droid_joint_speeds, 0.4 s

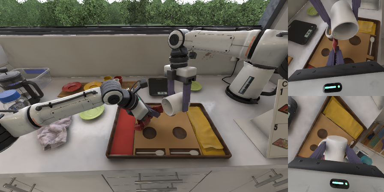R joints 107 20 -110 65 116 -99 107, 510 -173 124, -25 -9 -96, -88 -39 27, 76. L joints 72 26 -78 100 70 -54 7, 511 -82 67, 28 -63 -73, -91 -41 1, 4. Torso joints 335. Base. Head -3 39. Camera 156 -5 465, 78 -4 -63, -5 -100 0

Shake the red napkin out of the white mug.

[0.00, 0.00, 0.00, 0.00, 0.00, 0.00, 0.00, 0.71, 0.00, 0.00, 0.00, 0.00, -0.01, 0.01, 0.01, 0.99, 0.000, 0.000, 0.000, 0.000, 0.00, 0.00]
